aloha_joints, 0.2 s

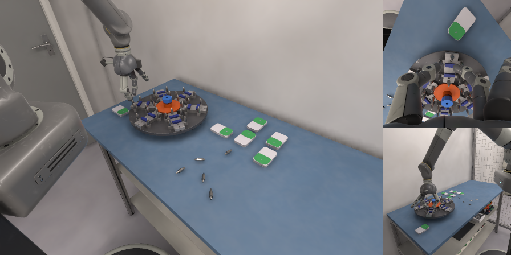R joints -20 47 -21 101 18 44 -33, 614 43 130, 0 4 -100, 100 4 0, 28, tips 0 -27 176, 30 125 157, 0 24 178, -30 125 156. Torso joints 940. Base. Camera -147 -376 556, 78 16 -61, 17 -98 -5
[-0.343, 0.826, -0.369, 1.760, 0.322, 0.761, -0.572, 0.18, 0.000, -0.027, 0.176, 0.030, 0.125, 0.157, 0.000, 0.024, 0.178, -0.030, 0.125, 0.156, 0.940, 0.000, 0.000, 0.000]

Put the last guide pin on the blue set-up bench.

[-0.404, 0.860, -0.410, 1.705, 0.299, 0.793, -0.482, 0.18, 0.000, -0.027, 0.175, 0.030, 0.124, 0.157, 0.000, 0.024, 0.178, -0.030, 0.124, 0.157, 0.940, 0.000, 0.000, 0.000]
